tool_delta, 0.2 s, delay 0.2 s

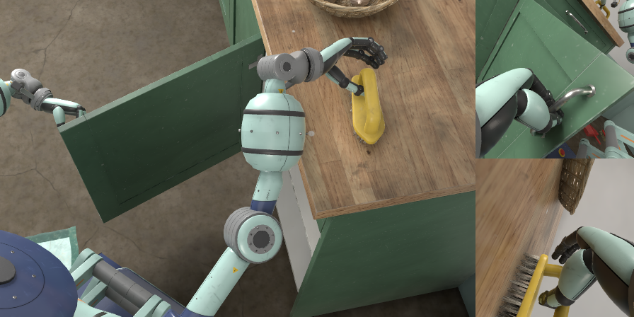R 288 968 719, 88 38 -29, 33 -3 94, 62, tips 15 9 125, 21 85 126, 4 85 126, -13 86 121. L -397 1327 774, 32 29 -90, -94 0 -33, 0, tips 15 -42 123, 21 -47 124, 5 -47 121, -13 -49 122. Camera 1483, 1 88 48, 100 -2 0

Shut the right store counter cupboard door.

R500500500500500500512t500494500i500506500m500506500r500506500 L500499500500500500501t513464479i497530480m500505497r501505497
